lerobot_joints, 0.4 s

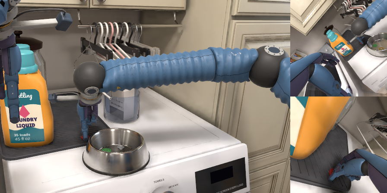R joints 118 1 -102 76 -106 85 -86, 816 211 21, 2 -1 -100, 95 -31 2, 7, tips 17 24 144, 15 56 142, 6 35 77, -9 33 66. L joints 86 61 -26 117 78 -116 40, 568 433 239, 0 0 -100, -100 0 0, 116, tips 15 27 139, 23 -111 142, 6 -111 142, -11 -112 137. Torso joints 254. Camera 5 470 442, 82 -47 -33, -48 -87 5
{"right_j1.pos": 117.7, "right_j2.pos": 0.9, "right_j3.pos": -102.2, "right_j4.pos": 76.4, "right_j5.pos": -105.9, "right_j6.pos": 85.4, "right_j7.pos": -85.9, "right_grip.pos": 6, "right_thumb_x.pos": 16.5, "right_thumb_y.pos": 23.8, "right_thumb_z.pos": 144.5, "right_index_x.pos": 14.9, "right_index_y.pos": 56.3, "right_index_z.pos": 141.8, "right_middle_x.pos": 6.5, "right_middle_y.pos": 34.8, "right_middle_z.pos": 77.4, "right_ring_x.pos": -8.5, "right_ring_y.pos": 32.7, "right_ring_z.pos": 66.3, "left_j1.pos": 86.4, "left_j2.pos": 61.3, "left_j3.pos": -26.4, "left_j4.pos": 116.5, "left_j5.pos": 78.3, "left_j6.pos": -115.9, "left_j7.pos": 40.2, "left_grip.pos": 100, "left_thumb_x.pos": 15.1, "left_thumb_y.pos": 26.8, "left_thumb_z.pos": 138.8, "left_index_x.pos": 23.1, "left_index_y.pos": -110.9, "left_index_z.pos": 142.2, "left_middle_x.pos": 6.0, "left_middle_y.pos": -110.8, "left_middle_z.pos": 142.1, "left_ring_x.pos": -10.5, "left_ring_y.pos": -111.5, "left_ring_z.pos": 137.5, "t1.pos": 254.4}

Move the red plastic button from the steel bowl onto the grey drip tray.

{"right_j1.pos": 117.7, "right_j2.pos": 1.0, "right_j3.pos": -102.2, "right_j4.pos": 76.6, "right_j5.pos": -105.9, "right_j6.pos": 85.3, "right_j7.pos": -85.9, "right_grip.pos": 14, "right_thumb_x.pos": 14.5, "right_thumb_y.pos": 17.7, "right_thumb_z.pos": 144.5, "right_index_x.pos": 14.9, "right_index_y.pos": 65.3, "right_index_z.pos": 142.6, "right_middle_x.pos": 6.4, "right_middle_y.pos": 34.9, "right_middle_z.pos": 79.4, "right_ring_x.pos": -8.5, "right_ring_y.pos": 31.4, "right_ring_z.pos": 70.5, "left_j1.pos": 86.4, "left_j2.pos": 61.3, "left_j3.pos": -26.4, "left_j4.pos": 116.5, "left_j5.pos": 78.3, "left_j6.pos": -115.9, "left_j7.pos": 40.2, "left_grip.pos": 100, "left_thumb_x.pos": 15.1, "left_thumb_y.pos": 26.8, "left_thumb_z.pos": 138.8, "left_index_x.pos": 23.1, "left_index_y.pos": -110.9, "left_index_z.pos": 142.2, "left_middle_x.pos": 6.0, "left_middle_y.pos": -110.8, "left_middle_z.pos": 142.1, "left_ring_x.pos": -10.5, "left_ring_y.pos": -111.5, "left_ring_z.pos": 137.5, "t1.pos": 254.3}
